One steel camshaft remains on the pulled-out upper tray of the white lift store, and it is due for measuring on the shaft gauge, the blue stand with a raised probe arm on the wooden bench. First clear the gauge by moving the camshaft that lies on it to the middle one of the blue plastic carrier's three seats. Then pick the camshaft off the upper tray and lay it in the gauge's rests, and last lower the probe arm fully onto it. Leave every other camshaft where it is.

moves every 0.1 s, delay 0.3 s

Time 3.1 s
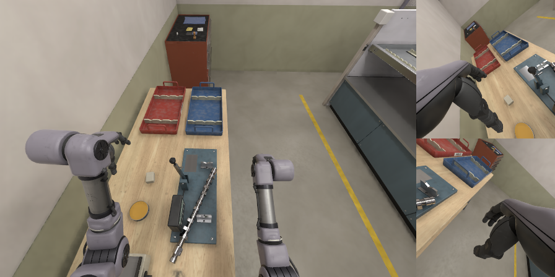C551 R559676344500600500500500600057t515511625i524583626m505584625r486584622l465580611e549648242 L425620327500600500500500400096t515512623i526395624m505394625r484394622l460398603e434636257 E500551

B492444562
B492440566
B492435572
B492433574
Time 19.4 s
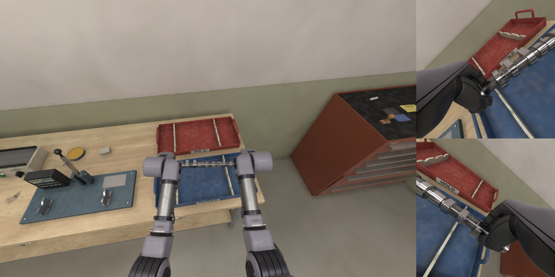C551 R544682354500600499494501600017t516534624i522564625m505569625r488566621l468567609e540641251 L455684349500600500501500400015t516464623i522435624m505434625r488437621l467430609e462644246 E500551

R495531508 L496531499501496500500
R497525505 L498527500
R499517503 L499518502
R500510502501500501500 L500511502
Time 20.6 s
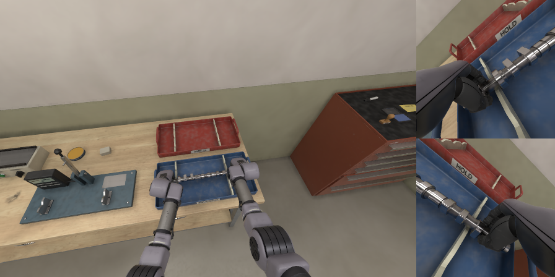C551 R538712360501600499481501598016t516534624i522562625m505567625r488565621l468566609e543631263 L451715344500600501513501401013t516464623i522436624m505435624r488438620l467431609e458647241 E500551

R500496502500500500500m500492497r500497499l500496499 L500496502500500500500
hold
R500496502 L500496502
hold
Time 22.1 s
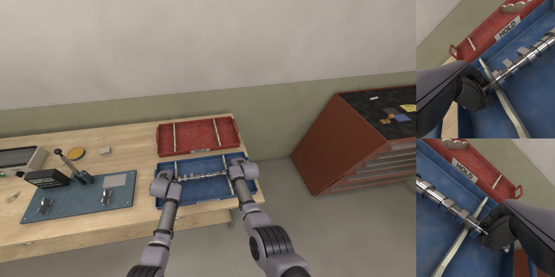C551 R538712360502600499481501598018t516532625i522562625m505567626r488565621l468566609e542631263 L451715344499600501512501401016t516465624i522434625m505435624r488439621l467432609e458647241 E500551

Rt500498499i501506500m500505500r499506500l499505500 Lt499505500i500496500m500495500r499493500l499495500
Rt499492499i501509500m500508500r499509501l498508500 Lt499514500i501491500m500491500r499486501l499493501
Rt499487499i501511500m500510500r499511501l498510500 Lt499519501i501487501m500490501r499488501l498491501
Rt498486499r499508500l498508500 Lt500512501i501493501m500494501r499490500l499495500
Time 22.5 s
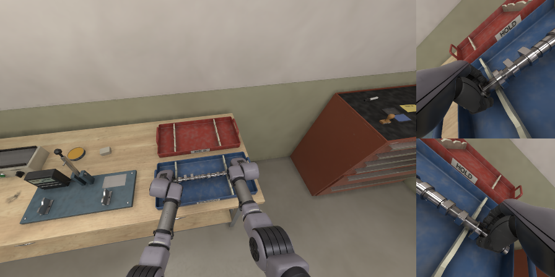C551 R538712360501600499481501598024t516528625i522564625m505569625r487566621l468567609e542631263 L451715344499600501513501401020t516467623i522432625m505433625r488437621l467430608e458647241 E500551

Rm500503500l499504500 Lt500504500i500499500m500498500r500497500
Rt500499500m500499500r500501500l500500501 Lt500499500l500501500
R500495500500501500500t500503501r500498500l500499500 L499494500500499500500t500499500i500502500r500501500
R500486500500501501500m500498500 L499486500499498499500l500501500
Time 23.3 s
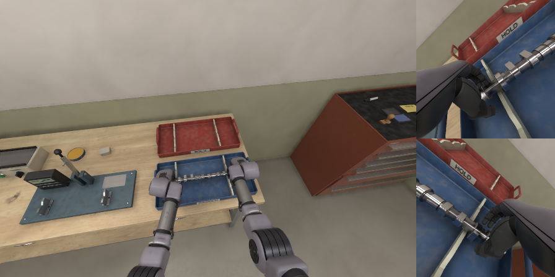C551 R538709360501600499482501598048t515515624i523577625m505579625r486578621l465578609e542633261 L451712344500600500514500401046t515484624i523422625m505423625r486422621l465421609e459648241 E500551

R509460494500503500500l499504500 L499459503500502501500l499496500
R517465488500506500500 L497462505500505501500r500498500
R524472482500508500500 L496468507500507500500
R527477479500509500500 L496472508500507500500
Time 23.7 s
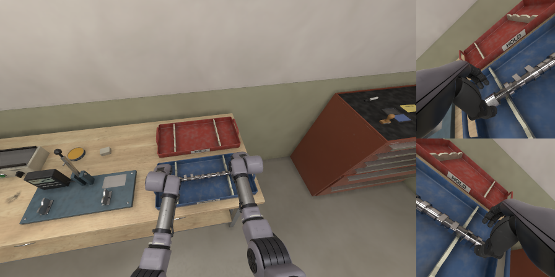C551 R538695360500600500482500598054t515512624i524581625m505582625r486582621l465582609e541637256 L451697344501600500514500401053t515487624i524419626m505419625r486419622l465419609e461648240 E500551

R525481481500509501500 L496476508500507500500
R521486485499508501500 L496482506499506500500
R512492492 L497489504
R505497497 L499495501500501500500
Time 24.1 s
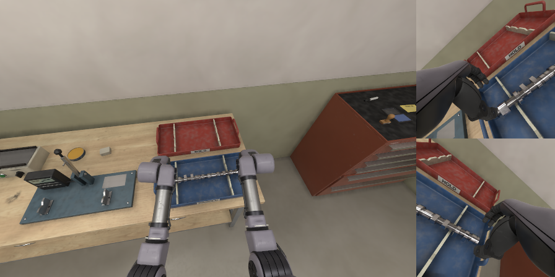C551 R547682353500600501492499600057t515511624i524583625m505583625r486584621l464584609e542643249 L449683347500600501506501400058t515490624i524417625m505417625r486417621l464417609e459646243 E500551

hold
hold
hold
B499500498
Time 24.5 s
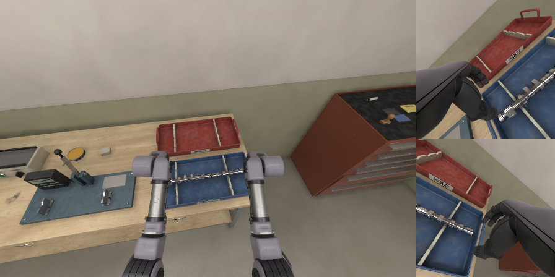C551 R553678349499600500499500600057t515511624i524583625m505583625r486584621l464584609e545645246 L448678348500600500500500400058t515490624i524417625m505417625r486417621l464417609e458645246 E500551

B497500493
B494499485
B491499478
R501500499 B488499470
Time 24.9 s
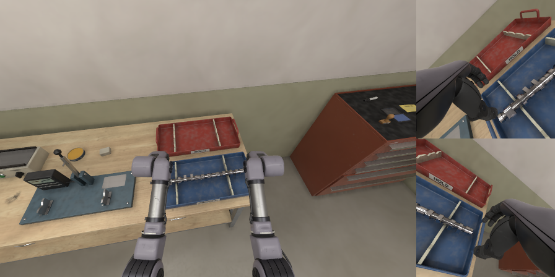C551 R553678349499600500499500600057t515511624i524583625m505583625r486584621l464584609e545645246 L448678348500600500500500400058t515490624i524417625m505417625r486417621l464417609e458645246 E500551

B485499463
L500500500 B482498456
B479498449
B476499443
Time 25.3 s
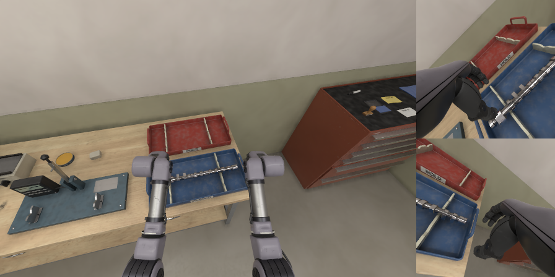C551 R553678349499600500499500600057t515511624i524583625m505583625r486584621l464584609e544645247 L448678348500600500500500400058t515490624i524417625m505417625r486417621l464417609e457645246 E500551

B474499438
B472498433
B470498428
B469499425
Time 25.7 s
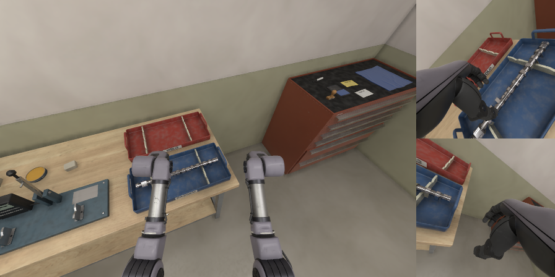C551 R553678349499600500499500600057t515511624i524583625m505583625r486584621l464584609e543645248 L448678348500600500500500400058t515490624i524417625m505417625r486417621l464417609e456645246 E500551

B468499421
B466499417
R501500500500501499500 B465498415
B464498413
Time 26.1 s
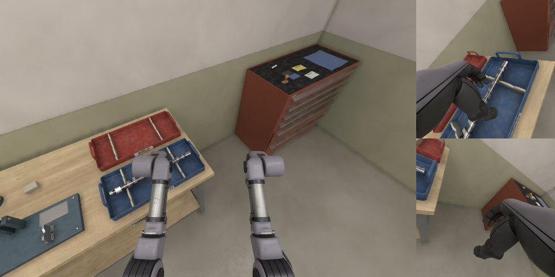C551 R553678349499600500499500600057t515511624i524583625m505583625r486584621l464584609e543645249 L448678348500600500500500400058t515490624i524417625m505417625r486417621l464417609e456645246 E500551

B463499411
B463499412
B464499414
B465499415
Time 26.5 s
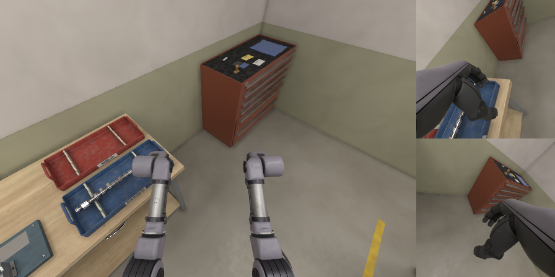C551 R553678349500600500500500600057t515511624i524583625m505583625r486584621l464584609e542645249 L448678348500600500500500400058t515490624i524417625m505417625r486417621l464417609e456645246 E500551

B466499416
B467499418
B467498420
B469498425
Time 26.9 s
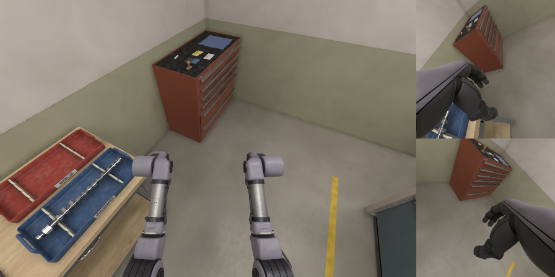C551 R553678349500600500500500600057t515511624i524583625m505583625r486584621l464584609e543645249 L448678348500600500500500400058t515490624i524417625m505417625r486417621l464417609e456645246 E500551

B471498430
B473499434
R499500500 B475499440
B478499446
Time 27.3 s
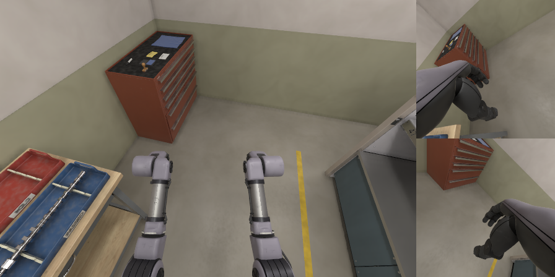C551 R553678349500600500500500600057t515511624i524583625m505583625r486584621l464584609e543645249 L448678348500600500500500400058t515490624i524417625m505417625r486417621l464417609e456645246 E500551

B480498452
B483498458
B486499465
B489499472
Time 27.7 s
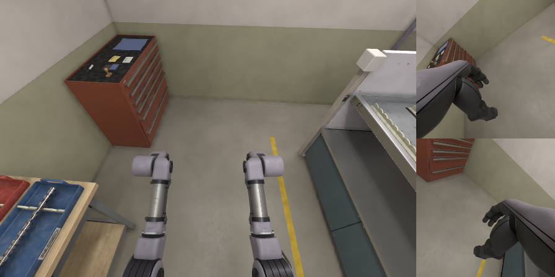C551 R553678349500600500500500600057t515511624i524583625m505583625r486584621l464584609e543645248 L448678348500600500500500400058t515490624i524417625m505417625r486417621l464417609e457645246 E500551

B492499480
B495499488
B498500494
B499499495
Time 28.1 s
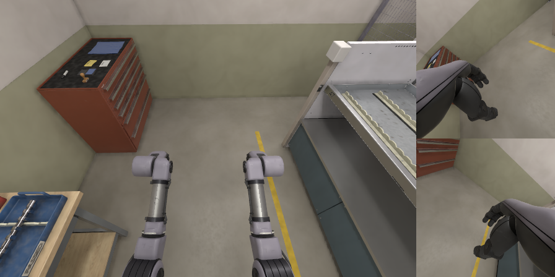C551 R553678349500600500500500600057t515511624i524583625m505583625r486584621l464584609e544645247 L448678348500600500500500400058t515490624i524417625m505417625r486417621l464417609e457645246 E500551

B500496491
B500493483
B500490475
B499487467
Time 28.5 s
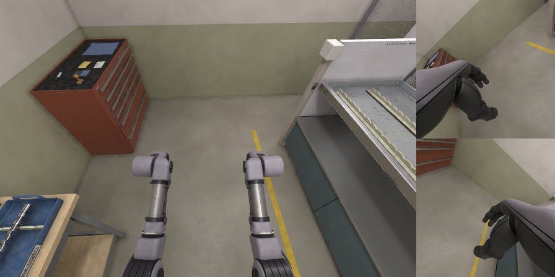C551 R553678349500600500500500600057t515511624i524583625m505583625r486584621l464584609e544645246 L448678348500600500500500400058t515490624i524417625m505417625r486417621l464417609e457645246 E500551

B499484460
B499481454
B499478447
B499476441
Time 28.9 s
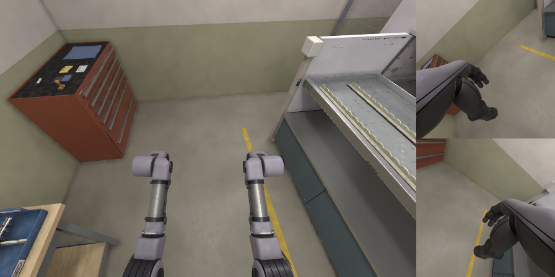C551 R553678349500600500500500600057t515511624i524583625m505583625r486584621l464584609e543645247 L448678348500600500500500400058t515490624i524417625m505417625r486417621l464417609e456645245 E500551

B498475436
B498473430
B498471428
B498469423
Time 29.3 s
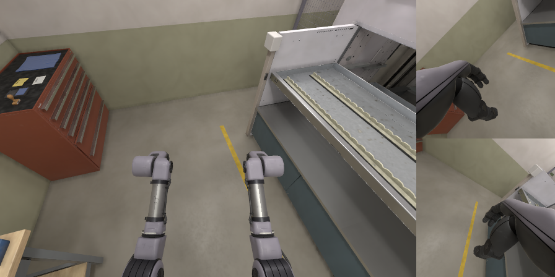C551 R553678349500600500500500600057t515511624i524583625m505583625r486584621l464584609e544645246 L448678348500600500500500400058t515490624i524417625m505417625r486417621l464417609e458645246 E500551

B497467419
B497467418
B497467415
B497466414
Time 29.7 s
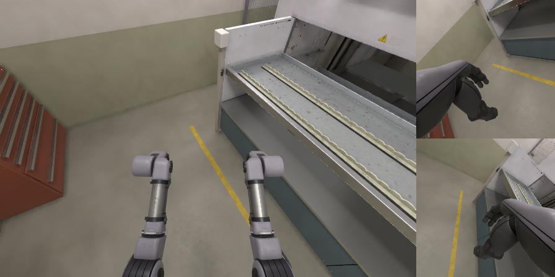C551 R553678349500600500500500600057t515511624i524583625m505583625r486584621l464584609e541645247 L448678348500600500500500400058t515490624i524417625m505417625r486417621l464417609e454645245 E500551

B497466414
B497465412
B497466413
B497466413
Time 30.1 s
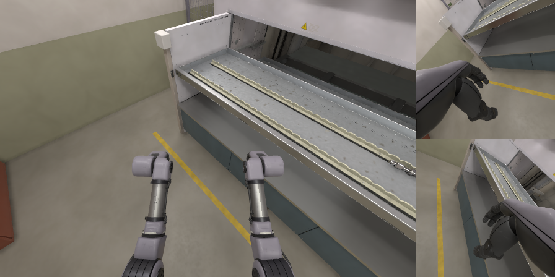C551 R553678349500600500500500600057t515511624i524583625m505583625r486584621l464584609e541645247 L448678348499600500500500400058t515490624i524417625m505417625r486417621l464417609e454645244 E500551

B498467417
B498467419
B498469424
B497471426
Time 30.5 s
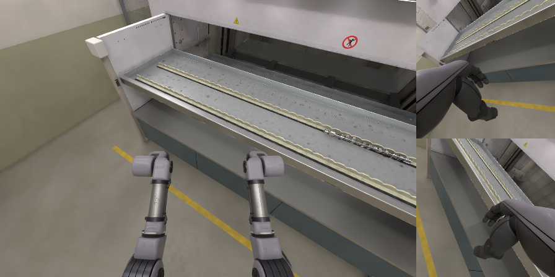C551 R553678349500600500500500600057t515511624i524583625m505583625r486584621l464584609e541645247 L448678348500600500500500400058t515490624i524417625m505417625r486417621l464417609e454645244 E500551

B498472429
B498474434
B499476441
B499479447
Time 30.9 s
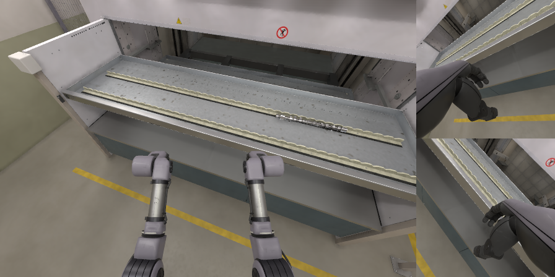C551 R553678349500600500500500600057t515511624i524583625m505583625r486584621l464584609e541645247 L448678348500600500500500400058t515490624i524417625m505417625r486417621l464417609e455645245 E500551

B499481452
B499484459
B499486466
B500489473
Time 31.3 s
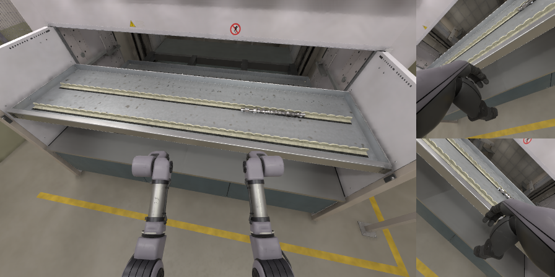C551 R553678349500600500500500600057t515511624i524583625m505583625r486584621l464584609e542645247 L448678348500600500500500400058t515490624i524417625m505417625r486417621l464417609e456645245 E500551

B500492481
B500496489
hold
hold
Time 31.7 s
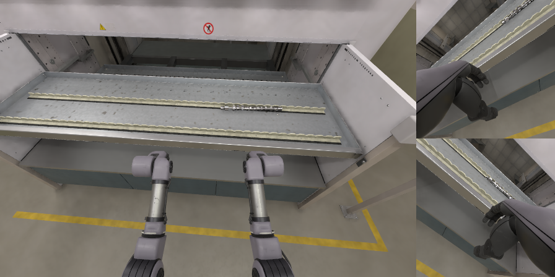C551 R553678349500600500500500600057t515511624i524583625m505583625r486584621l464584609e543645246 L448678348500600500500500400058t515490624i524417625m505417625r486417621l464417609e457645246 E500551

hold
hold
hold
B502499500
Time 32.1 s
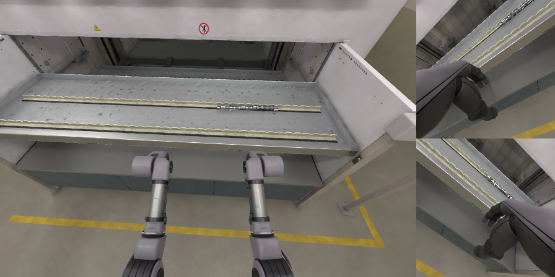C551 R553678349500600500500500600057t515511624i524583625m505583625r486584621l464584609e544645246 L448678348500600500500500400058t515490624i524417625m505417625r486417621l464417609e458645246 E500551

B506497500
B513493500
B519490499
B526486499
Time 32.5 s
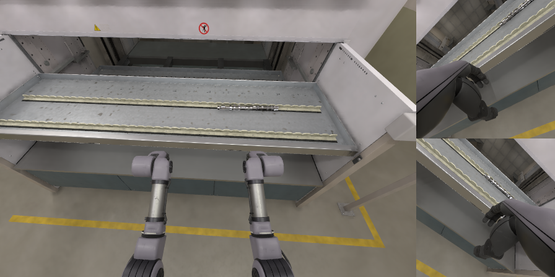C551 R553678348500600500500500600057t515511624i524583625m505583625r486584621l464584609e544645246 L448678348500600500500500400058t515490624i524417625m505417625r486417621l464417609e458645246 E500551

B532483499
B538480499
B544478499
B549475499
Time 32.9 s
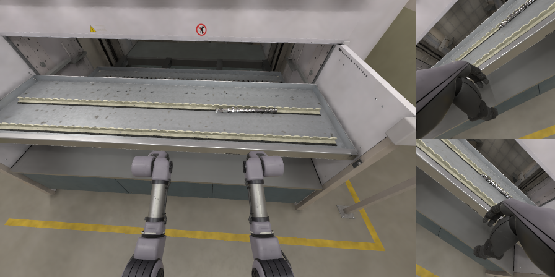C551 R553678349500600500500500600057t515511624i524583625m505583625r486584621l464584609e543645245 L448678348500600500500500400058t515490624i524417625m505417625r486417621l464417609e457645244 E500551

B552473499
B556470498
B559469498
B562468498
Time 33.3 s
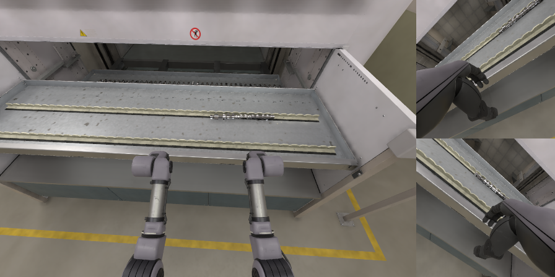C551 R553678349500600500500500600057t515511624i524583625m505583625r486584621l464584609e543645243 L448678348500600500500500400058t515490624i524417625m505417625r486417621l464417609e456645243 E500551

B564467498
B565466498
B566465498
B566465499
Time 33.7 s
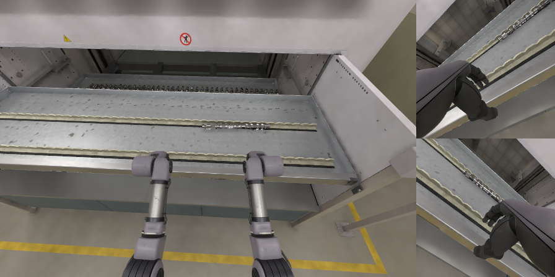C551 R553678349500600500500500600057t515511624i524583625m505583625r486584621l464584609e543645243 L448678348500600500500500400058t515490624i524417625m505417625r486417621l464417609e456645242 E500551

B566466499
B564467498
B562467498
B560468498
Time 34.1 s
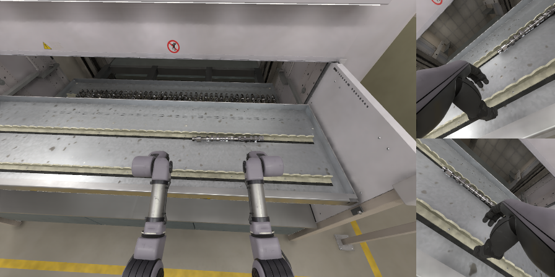C551 R553678349500600500500500600057t515511624i524583625m505583625r486584621l464584609e542645243 L448678348500600500500500400058t515490624i524417625m505417625r486417621l464417609e456645242 E500551

B558470499
B554472499
B549474499
B544477498
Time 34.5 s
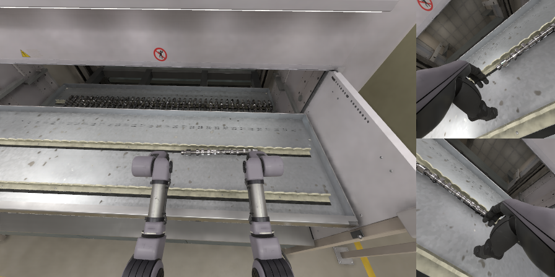C551 R553678349500600500500500600057t515511624i524583625m505583625r486584621l464584609e543645243 L448678348500600500500500400058t515490624i524417625m505417625r486417621l464417609e456645243 E500551

B540479498
B534482499
B529485500
B523489500
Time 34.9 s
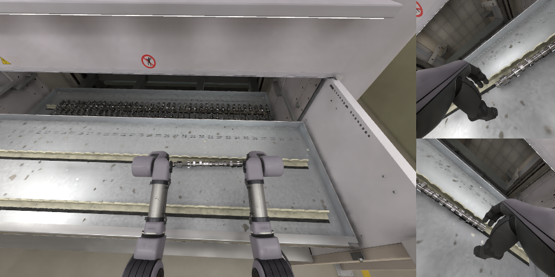C551 R553678349500600500500500600057t515511624i524583625m505583625r486584621l464584609e543645244 L448678348500600500500500400058t515490624i524417625m505417625r486417621l464417609e457645244 E500551

B516492499
B508495499
hold
hold
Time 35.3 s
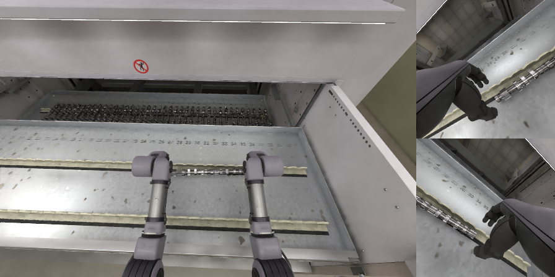C551 R553678349500600500500500600057t515511624i524583625m505583625r486584621l464584609e544645245 L448678348500600500500500400058t515490624i524417625m505417625r486417621l464417609e457645245 E500551

hold
hold
hold
hold
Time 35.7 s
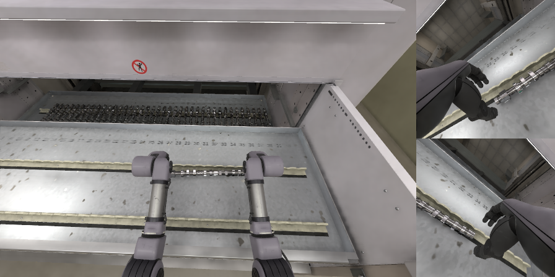C551 R553678349500600500500500600057t515511624i524583625m505583625r486584621l464584609e544645246 L448678348500600500500500400058t515490624i524417625m505417625r486417621l464417609e458645246 E500551

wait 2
R500499500e500504501 L500499500e500504501
Re499507502 Le501507502
Re499509502 Le501509502
Re499510503 Le501510503
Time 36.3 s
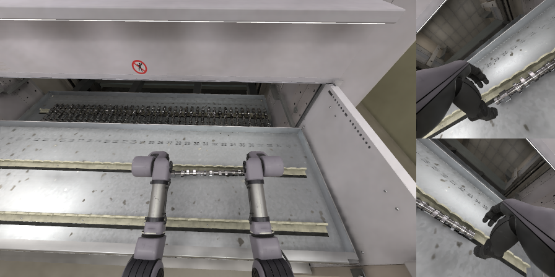C551 R553678349500600500500500600057t515511624i524583625m505583625r486584621l464584609e544645246 L448678348500600500500500400058t515490624i524417625m505417625r486417621l464417609e458645246 E500551

Re499512504 Le501512504
Re499513504 Le501513504
Re499514505 Le501514505
Re499515506 Le501515506
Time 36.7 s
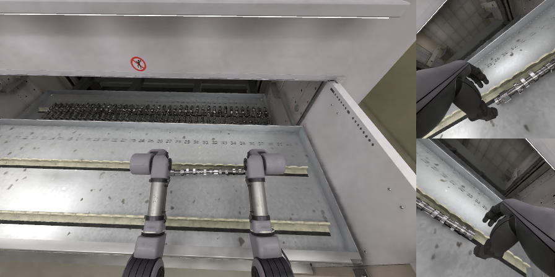C551 R553673349500600500500500600057t515511624i524583625m505583625r486584621l464584609e544644247 L448673348500600501500501400058t515490624i524417625m505417625r486417621l464417609e458644247 E500551

Re498516507 Le501516507
Re498516507 Le502516507
Re499516507 Le501516507
Re499515508 Le501515508
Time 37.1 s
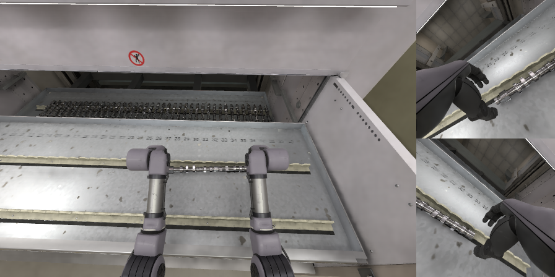C551 R553665349500600500500500600057t515511624i524583625m505583625r486584621l464584609e543642249 L448665348500600500500500400058t515490624i524417625m505417625r486417621l464417609e458642248 E500551

Re499515508 Le501515508
Re499515508 Le501515508
Re499515509 Le501515509
Re499514509 Le501514509
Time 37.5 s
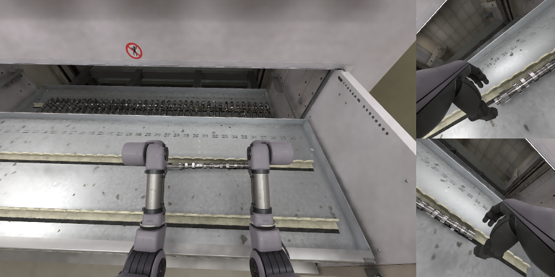C551 R553657349500600500500500600057t515511624i524583625m505583625r486584621l464584609e543640252 L448656348500600500500500400058t515490624i524417625m505417625r486417621l464417609e459640251 E500551

Re499514509 Le501514509
Re499513509 Le501513509
Re499513509 Le501513509
Re500511508 Le500511508
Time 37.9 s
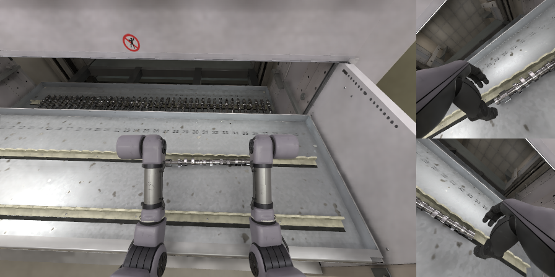C551 R553647349500600500500500600057t515511624i524583625m505583625r486584621l464584609e542637255 L448647348500600500500500400058t515490624i524417625m505417625r486417621l464417609e460637255 E500551

R500501500e500509506 Le500509506
Re500506505 L500500500e500506505
L500501500e500505503
Le500504502
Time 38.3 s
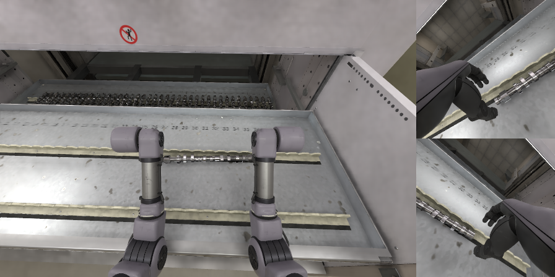C551 R553639349500600500500500600057t515511624i524583625m505583625r486584621l464584609e542634258 L448639348500600500500500400058t515490624i524417625m505417625r486417621l464417609e460634258 E500551

L500501500
hold
hold
B496501500
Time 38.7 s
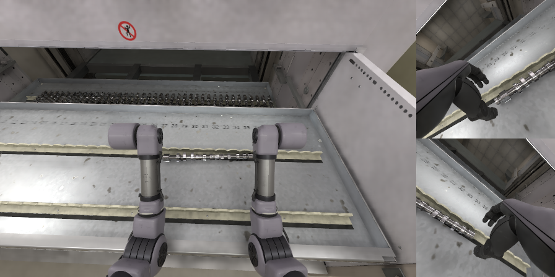C551 R553636349500600500500500600057t515511624i524583625m505583625r486584621l464584609e542633260 L448636348500600500500500400058t515490624i524417625m505417625r486417621l464417609e460633260 E500551

B485503500
B470507500
B457510500
B449511500
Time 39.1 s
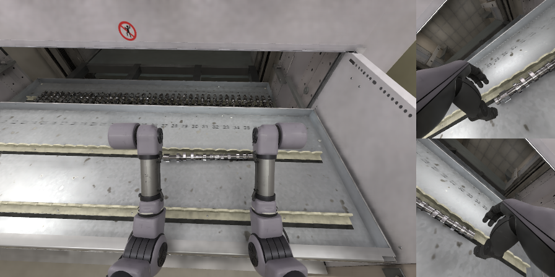C551 R553636349500600500500500600057t515511624i524583625m505583625r486584621l464584609e542634260 L448636349500600500500500400058t515490624i524417625m505417625r486417621l464417609e460634260 E500551

B450511500
B459509499
B473506499
hold
